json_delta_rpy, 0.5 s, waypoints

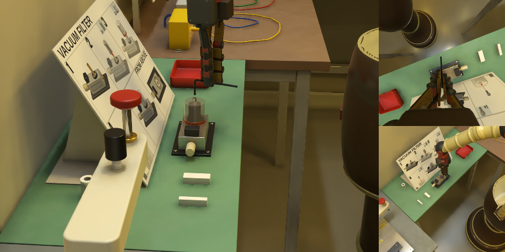R 439 327 143, -2 -4 -100, 8 100 -4, 3. Camera 76 1458 616, 31 -84 -44, -94 -33 -1

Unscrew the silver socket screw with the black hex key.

{"arm": {"position": {"x": 8.8, "y": 19.3, "z": 0.6}, "rotation": {"roll": 0.2, "pitch": 0.0, "yaw": -35.8}, "grip": 0.00}}
